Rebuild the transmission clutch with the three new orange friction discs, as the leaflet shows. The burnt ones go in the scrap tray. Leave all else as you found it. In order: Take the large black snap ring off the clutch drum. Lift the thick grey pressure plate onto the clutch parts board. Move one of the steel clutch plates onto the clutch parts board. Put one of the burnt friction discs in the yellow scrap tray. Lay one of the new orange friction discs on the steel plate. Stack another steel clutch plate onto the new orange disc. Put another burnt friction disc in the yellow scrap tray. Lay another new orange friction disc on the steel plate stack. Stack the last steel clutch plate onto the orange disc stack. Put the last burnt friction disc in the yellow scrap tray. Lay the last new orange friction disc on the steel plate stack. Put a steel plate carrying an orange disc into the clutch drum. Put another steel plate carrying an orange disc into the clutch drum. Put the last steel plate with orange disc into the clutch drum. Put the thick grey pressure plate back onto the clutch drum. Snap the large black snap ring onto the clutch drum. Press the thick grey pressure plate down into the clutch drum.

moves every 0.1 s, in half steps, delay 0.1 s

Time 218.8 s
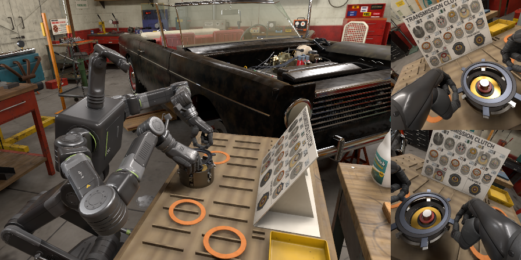C523 R491634471509595530596500472000t517540606i519551608m507544568r490541561l479540555e439613392 L502634510492595471404500526000t516460606i519449608m507456568r490459560l479460555e476599609

R522496521 L519494508e497496505
R529496527 L527494514
R534496530 L531496517
R536496529 L533498518
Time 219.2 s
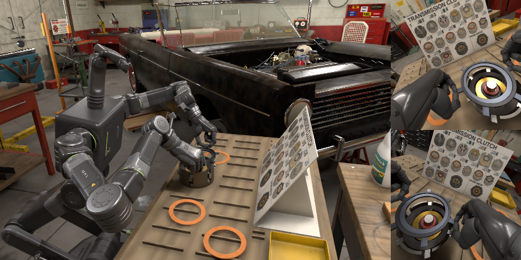C523 R495634474509595530596500472000t517540606i519551608m507544568r490541561l479540555e443613395 L506634513492595471404500526000t516460606i519449608m507456568r490459560l479460555e475599611

R536496529 L533498516
R535496528 L533496516
R536496529 L533494518
R537496527 L533494518
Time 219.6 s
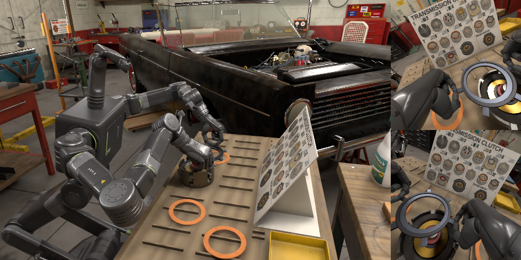C523 R502634478509595530596500472000t517540606i519551608m507544568r490541561l479540555e448614400 L513634517492595471404500526000t516460606i519449608m507456568r490459560l479460555e474600613

R539494527 L533496518
R537494527 L533496518
R536494529 L532494520e497496503
R535496526 L531492517
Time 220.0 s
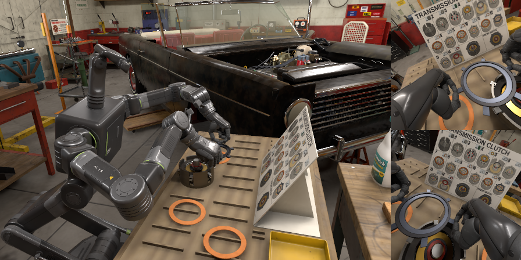C523 R511634483508595530596500472000t517540606i519551608m507544568r490541561l479540555e454613405 L521634522492595471404500527000t517460606i519449608m507456568r490459560l479460555e473602615

R535496526 L531494517
R537498527 L531496517
R536496529 L533496518
R537496527 L533496516
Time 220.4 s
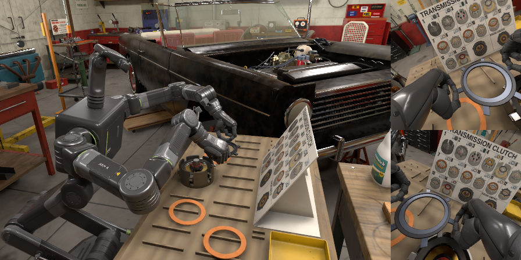C523 R519634487508595530596500472000t517540606i519551608m507544568r490541561l479540555e458613411 L529634526492595471404500527000t517460606i519449608m507456568r490459560l479460555e472601616

R535498526 L533498516
R533502526 L531500515
R531506526 L531504515
R529510525 L530510513
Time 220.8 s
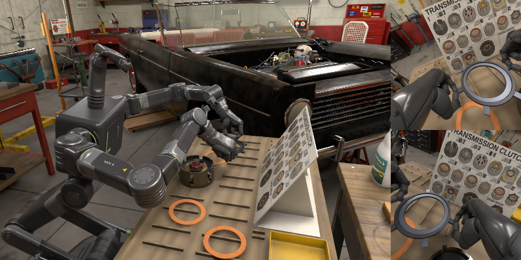C523 R526635492508595530596500472000t517540606i519551608m507544568r490541561l479540555e462613417 L536634531492595471404500527000t517460606i519449608m507456568r490459560l479460555e472602615

R530514523 L528516513
R530518523 L526520512
R530520523 L524522512
R528522523 L524522512
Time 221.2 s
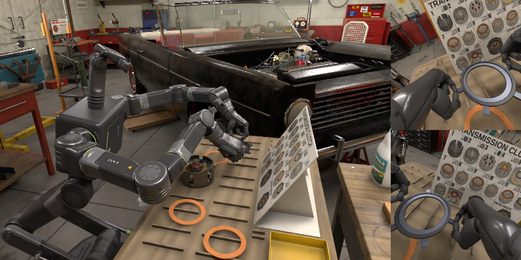C523 R533638496509595529596500472000t517540606i519551608m507544568r490541561l479540555e465614422 L543638535492595471404500527000t517460606i519449608m507456568r490459560l479460555e473605615

R526522522 L524522510
R524524520 L524522510e506506491
R523524518 L523524509
R519526517 L517526506
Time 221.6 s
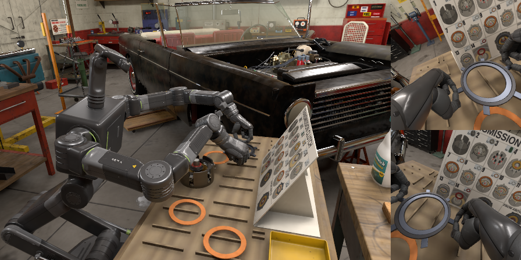C523 R539644499509595529596500472000t517540606i519551608m507544568r490541561l479540555e467616426 L548643538492595471404500527000t517460606i519449608m507456568r490459560l479460555e473607614

R515528514 L512528503
R508528510 L506530501
R503526505 L500526498
R499518504 L497518495
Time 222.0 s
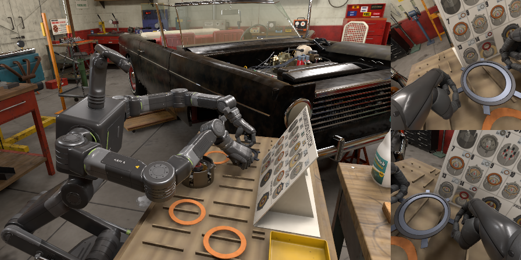C523 R542649501509595529596500472000t517540606i519551608m507544568r490541561l479540555e468619429 L552649540492595471404500527000t517460606i519449608m507456568r490459560l479460555e474610613

R497512503 L495510495
hold
hold
L497496493
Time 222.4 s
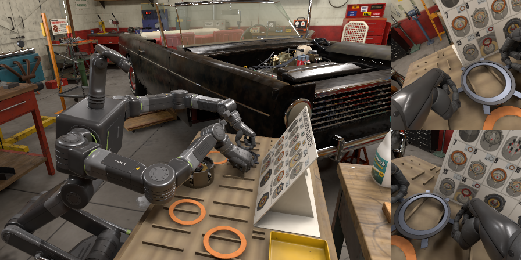C523 R542654501509595529596500472000t517540606i519551608m507544568r490541561l479540555e467620429 L552653541492595471404500527000t517460606i519449608m507456568r490459560l479460555e474611614

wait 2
L495496493
R497498503 L495498493
R497502503 L495502493
R497504503 L495504493
R497504503 L495504493
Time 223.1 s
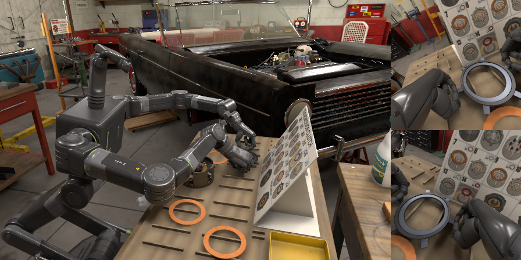C523 R542654501509595529596500472000t517540606i519551608m507544568r490541561l479540555e467621429 L552654541492595471404500527000t517460606i519449608m507456568r490459560l479460555e474612613

R497504503 L495504493
R497504503 L496502491
L496500491
hold
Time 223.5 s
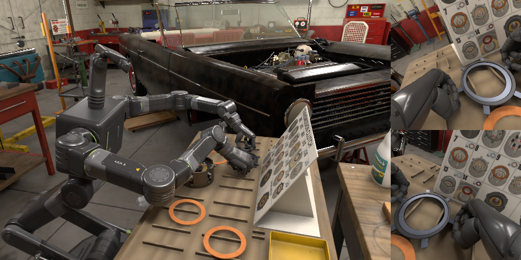C523 R542656501509595529596500472000t517540606i519551608m507544568r490541561l479540555e467622429 L552655541492595471404500527000t517460606i519449608m507456568r490459560l479460555e474612613

hold
R497498503 L495500493
R496498501 L495498495
R494498499 L496498499
R493498494 L498498502
R494492490 L499492506
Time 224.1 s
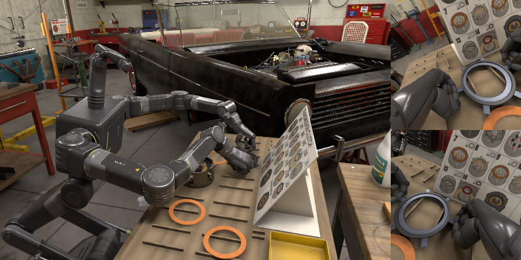C523 R542656501509595530596499472000t517540606i519551608m507544568r490541561l479540555e467622429 L552656541492595471404500527000t517460606i519449607m507456568r490459560l479460555e474613613

R496484489 L500484508
R496474491 L500472508
R497470495 L499470506
R497472495 L500472502
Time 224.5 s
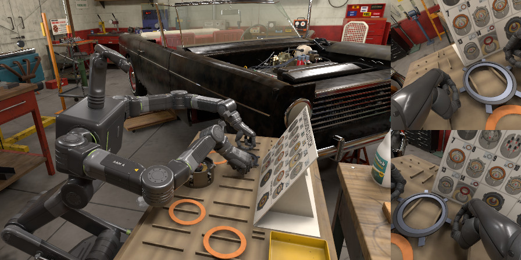C523 R542654500509595530596500473000t517540606i519551608m507544568r490541561l479540555e467621427 L552654542492595471404500527000t517460606i519449608m507456568r490459560l479460555e473612614

R497480497 L498480500
hold
R498494498
hold
